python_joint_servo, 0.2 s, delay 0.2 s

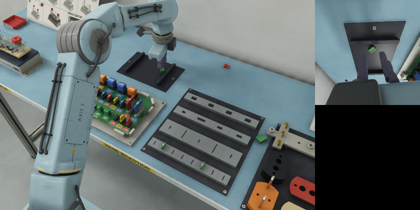R joints -24 49 -28 66 -2 83 52, 683 109 57, 0 0 -100, -98 -18 0, 26. Torso joints 425. Camera 12 -327 703, 55 39 -74, 53 -84 -5
arm.servo_j([-0.412, 0.847, -0.488, 1.160, -0.030, 1.448, 0.908])
arm.gripper.move(0.026)
torso.move(0.425)

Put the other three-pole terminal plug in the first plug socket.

arm.servo_j([-0.412, 0.851, -0.488, 1.157, -0.028, 1.447, 0.909])
arm.gripper.move(0.031)
